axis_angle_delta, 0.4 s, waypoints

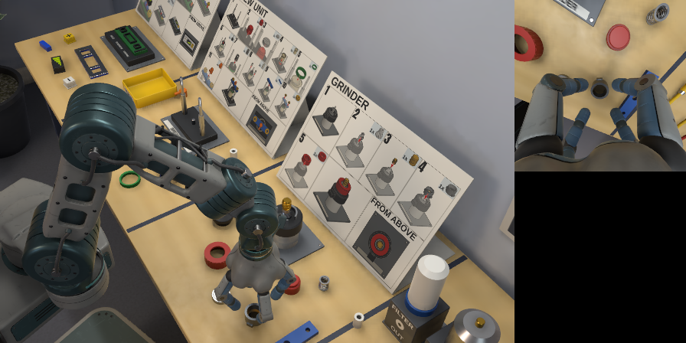R 258 -396 870, 0 0 -100, -56 -83 0, 61, tips 0 -40 157, 40 0 158, 0 40 158, -40 0 157. Base. Camera -221 -796 1845, 54 45 -71, 64 -77 0

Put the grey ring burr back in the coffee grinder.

position: -0.1 0.0 -1.2; rotation: -0.15 -0.08 0.99 0.3; gripper: 6.1; thumb: 0.0 0.0 0.0; index: 0.1 0.0 0.0; middle: 0.0 0.0 0.0; ring: 0.0 0.0 0.0
base: 0.0 0.0 0.0
